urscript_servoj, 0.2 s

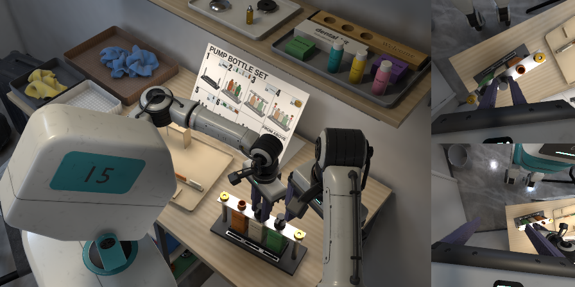R joints 142 33 -100 80 131 -115 52, 396 -195 469, 0 0 -100, 0 100 0, 128. L joints 99 21 -96 86 -81 87 -116, 489 69 155, 0 -1 -100, 1 100 -1, 31. Torso joints 376. Base. Camera 16 -464 1226, 35 57 -74, 84 -54 -1
servoj([2.4698, 0.5838, -1.7437, 1.3982, 2.2795, -2.0094, 0.9130]) # right
rq_move(0) # right
servoj([1.7276, 0.3656, -1.6824, 1.5047, -1.4162, 1.5212, -2.0225]) # left
rq_move(193) # left
set_torso([0.376])
set_base([0.000, 0.000, 0.0000])

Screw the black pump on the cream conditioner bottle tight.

servoj([1.7296, 0.3611, -1.6851, 1.5042, -1.4201, 1.5282, -2.0417]) # left
rq_move(205) # left
set_base([0.000, 0.000, 0.0001])
